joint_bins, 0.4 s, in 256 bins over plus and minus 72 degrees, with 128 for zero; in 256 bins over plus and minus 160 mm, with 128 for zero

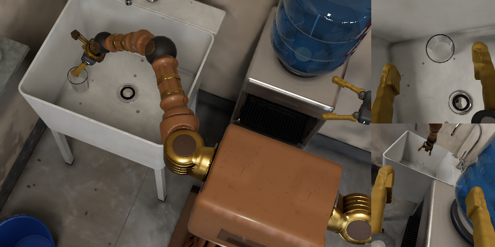R joints 140 58 33 128 27 -36 55, 363 -92 594, 0 98 -19, 98 3 18, 100. L joints 91 29 -42 62 -140 20 -147, 363 753 240, -5 53 -85, 100 9 0, 100. Torso joints 406. Camera -394 130 1877, 38 10 -92, 36 -93 5

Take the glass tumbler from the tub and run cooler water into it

126 128 129 128 127 128 127 255 126 129 129 126 126 128 130 255 116
